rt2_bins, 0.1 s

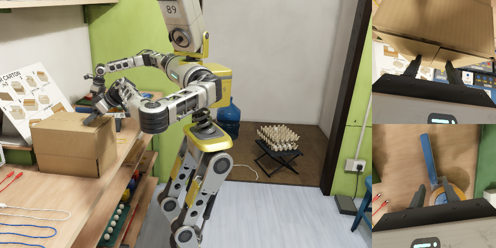R 409 -611 81, 23 -12 -97, -45 -89 0, 44. L 469 16 219, 64 -37 -67, 50 87 0, 60. Base. Camera 510 1222 675, -32 -87 -38, -94 34 1

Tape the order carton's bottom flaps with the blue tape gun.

0 130 127 120 128 128 128 154 128 128 128 128 128 128 116 128 128 128
